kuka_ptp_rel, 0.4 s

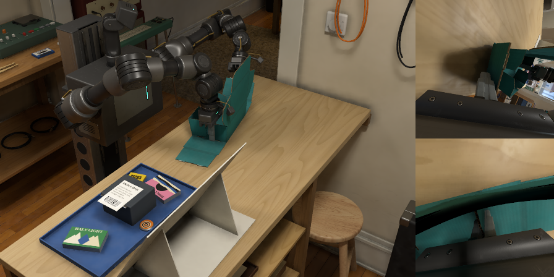R joints 130 -1 -114 86 -67 39 166, 523 -11 865, 6 1 -100, 20 -98 0, 2. L joints 141 77 -115 128 -52 29 -4, 430 298 895, 31 -65 -70, 14 -69 71, 0. Torso joints 456. Base. Camera 1380 -1245 1879, -48 67 -56, 82 57 -1

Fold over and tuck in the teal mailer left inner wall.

R: GRIP(0.3)
L: PTP_REL {A1 0.85, A2 -3.14, A3 2.41, A4 -0.95, A5 0.30, A6 1.36, A7 3.90}
